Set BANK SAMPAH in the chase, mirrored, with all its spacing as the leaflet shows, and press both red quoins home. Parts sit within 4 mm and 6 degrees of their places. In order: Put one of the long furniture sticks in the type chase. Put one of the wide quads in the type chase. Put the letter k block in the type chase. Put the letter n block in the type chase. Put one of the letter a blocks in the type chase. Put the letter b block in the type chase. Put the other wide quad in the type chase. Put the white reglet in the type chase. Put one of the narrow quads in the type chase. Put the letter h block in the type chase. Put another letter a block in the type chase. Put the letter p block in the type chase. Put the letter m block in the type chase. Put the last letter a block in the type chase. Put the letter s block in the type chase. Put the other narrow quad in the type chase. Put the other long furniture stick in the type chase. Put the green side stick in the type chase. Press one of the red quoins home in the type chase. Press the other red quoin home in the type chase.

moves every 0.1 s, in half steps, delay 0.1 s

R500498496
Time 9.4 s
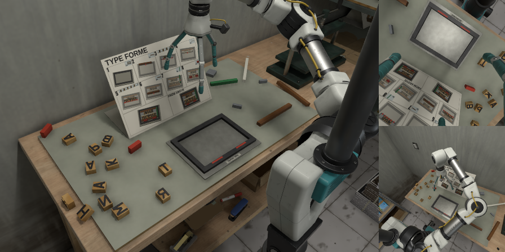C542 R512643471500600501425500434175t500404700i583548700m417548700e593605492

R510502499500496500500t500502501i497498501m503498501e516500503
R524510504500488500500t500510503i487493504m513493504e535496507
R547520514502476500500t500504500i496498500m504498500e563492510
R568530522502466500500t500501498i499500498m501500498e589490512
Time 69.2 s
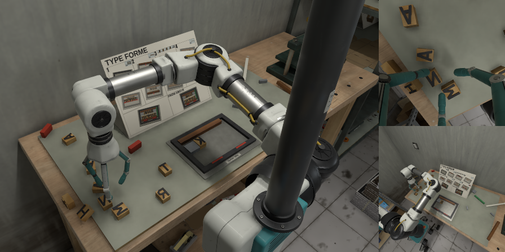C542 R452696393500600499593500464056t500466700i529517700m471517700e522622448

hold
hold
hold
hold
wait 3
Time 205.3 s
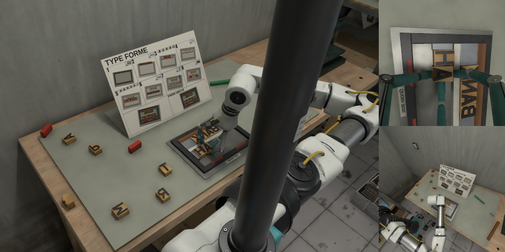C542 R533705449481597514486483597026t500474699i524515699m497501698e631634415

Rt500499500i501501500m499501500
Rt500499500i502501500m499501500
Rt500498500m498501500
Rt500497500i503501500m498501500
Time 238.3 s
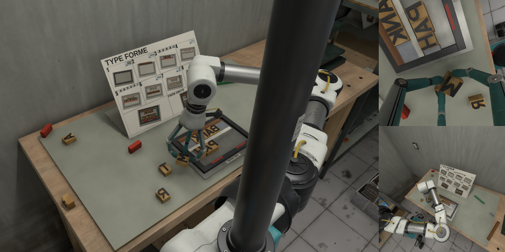C542 R508695430487599504477501403026t500497699i525514699m477513699e603632437

R584498566503544506500
R582498566504544504500
R582498568504544504500
R582498570504544504500
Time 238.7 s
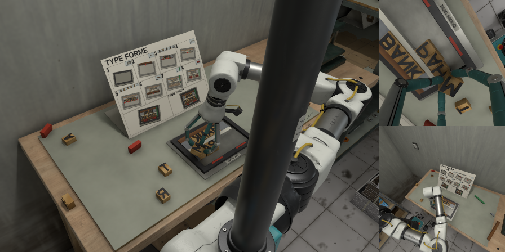C542 R522695442486599509453501412026t500497699i525514699m477513699e619632426

R582496568506544505500i489498498e564502436
R582496566506542505500
R573496559506538505500
R562500550504534502500
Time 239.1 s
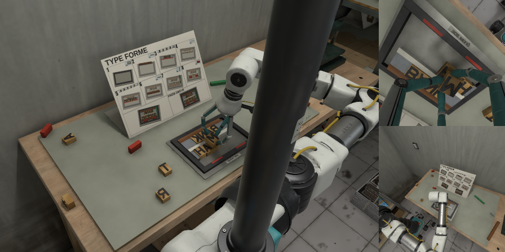C542 R536695455485598514433501426026t500497699i525514699m477513699e630631417

R545508534504524502500i490498498
R528514521502516500500
R513514509
Ri489498498
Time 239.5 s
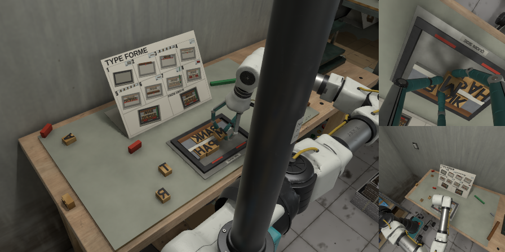C542 R543696461486597518423501436026t500497699i525514699m477513699e634631411

hold
hold
hold
R500500496497496506500i490497498e511508485
R504504496495494512500
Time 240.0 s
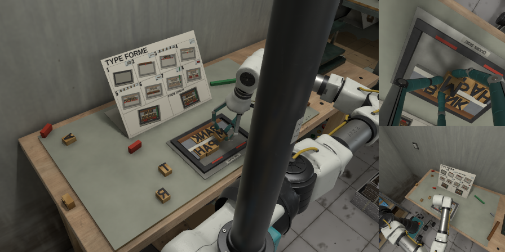C542 R544697461487598518423501437026t500497699i525514699m477513699e634631411

R508510497493492515500
R510514499492490517500
R506520499
R504522498495496508500
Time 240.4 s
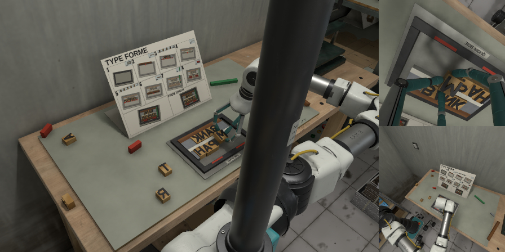C542 R544699461478597513426492433026t500497699i525514699m477513699e637632407

R500520498
R498516498
R498512496
R496508496
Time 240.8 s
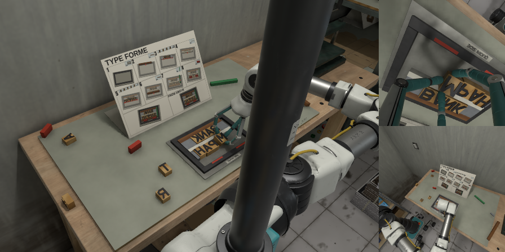C542 R544703461476596511427489433026t500497699i525514699m477513699e638631406

R495504493
R493500493
R493500493
R492498495
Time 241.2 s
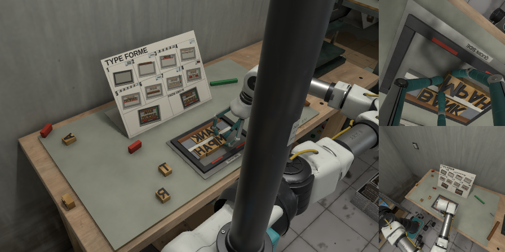C542 R544704461476596511427489433026t500497699i525514699m477513699e638631406

R494498495
R496498496
hold
hold
R498498496
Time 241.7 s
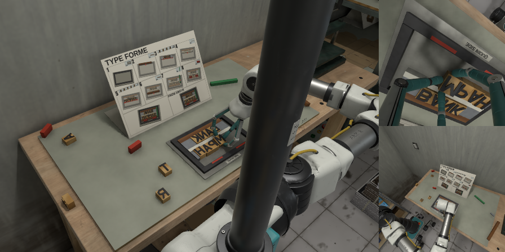C542 R543704460476596511427489433026t500496699i526514699m477512699e638631406

Rt500501499i492499498m508499498
Rt500501500i497500500m503500500
Rt500499500i501500500m499500500
Ri501501500m499501500
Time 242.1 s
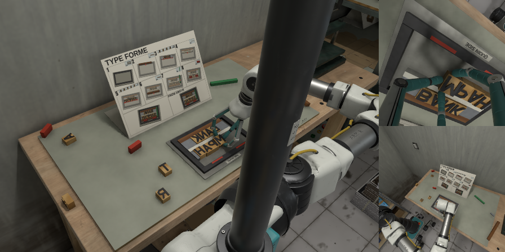C542 R543704460476596511427489433027t500496699i526514699m477512699e638631406

Rt500498500i501501500m499501500
Rt500497500i502502500m498502500
Rt500492500i504503500m496503500
Rt500482500i509506500m491506500
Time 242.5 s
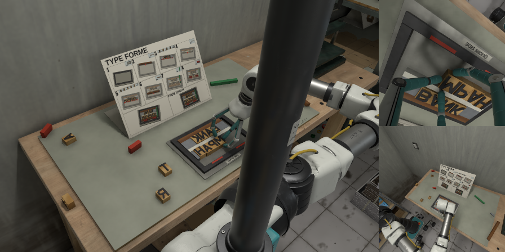C542 R543704460476596511427489433033t500493699i529516699m474514699e637631407

Rt500476500i510507500m489507500
Ri506504500m493504500
Rt500492500i501501500m499501500
Ri498499500m499500500
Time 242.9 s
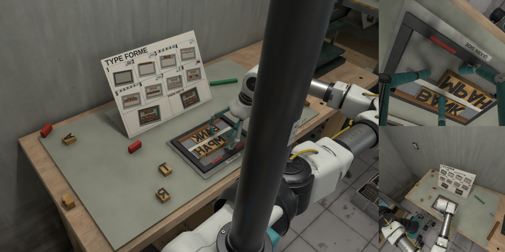C542 R543704460476596511427489433065t500468699i538522699m465520699e638631406

Ri497498500m501500500
Ri496498500
Ri496498500
Ri496498500
Ri496498500m501499500
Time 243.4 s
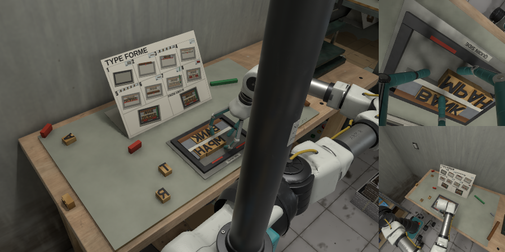C542 R543704460476596511427489433062t500467699i534520700m465520699e638631406

Ri496498500m502499500
hold
hold
hold
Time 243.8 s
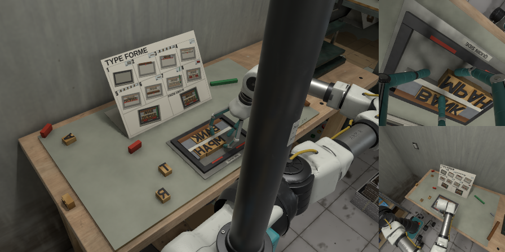C542 R543704460476596511427489433058t500467699i529517700m466520699e638631406

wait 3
R500480496
R496460496502498498500
R477442490500494498500
R453438484501488494500m502499500
R424454475499482492500t500501500i498498499m503498500
